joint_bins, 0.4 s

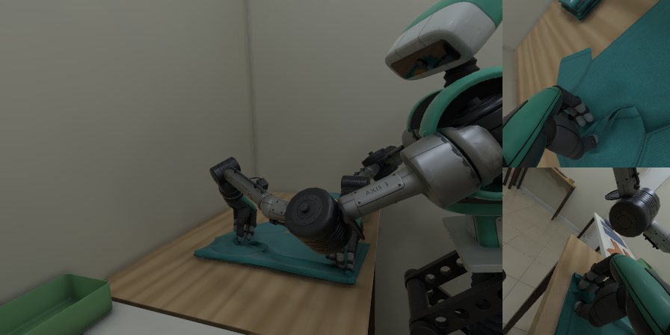R joints 60 47 -83 134 54 -35 1, 284 78 827, 3 34 -94, 9 93 34, 22, tips 15 28 125, 21 64 126, 4 65 125, -12 64 121, -28 66 109. L joints 67 9 -45 64 65 -86 -59, 583 -2 827, 8 14 -99, 7 99 14, 21, tips 15 -28 125, 21 -63 125, 4 -64 125, -12 -63 122, -28 -65 109. Torso joints 205. Base. Camera 205 773 1160, 40 -90 -15, -92 -40 -6

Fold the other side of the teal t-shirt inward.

131 147 127 138 141 133 117 62 128 130 128 128 128 128 128 128 128 128 128 128 128 128 128 132 115 124 120 124 131 134 62 128 127 128 128 128 128 128 128 128 128 128 128 128 128 128 128 128 128 128
